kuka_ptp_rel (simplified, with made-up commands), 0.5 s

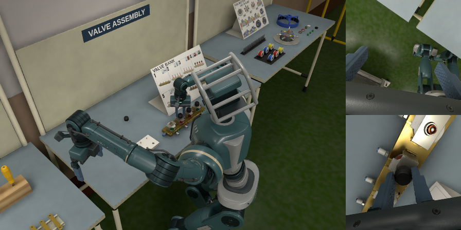R joints 77 72 -74 135 91 -96 -50, 317 -263 897, -1 0 -100, 93 37 -1, 27. L joints -9 136 19 78 134 -103 5, 394 427 1188, 0 0 -100, 0 -100 0, 110. Torso joints 319. Base. Camera -145 960 2039, 29 -69 -66, -92 -38 0

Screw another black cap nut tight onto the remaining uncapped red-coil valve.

R: PTP_REL {A1 0.78, A2 -0.07, A3 -0.66, A4 -0.09, A5 0.20, A6 0.07, A7 64.30}
R: GRIP(21.1)
L: PTP_REL {A1 -0.03, A2 0.08, A3 0.05, A4 -0.21, A5 0.05, A6 -0.14, A7 -0.09}
SET_torso({t1 -1.1})
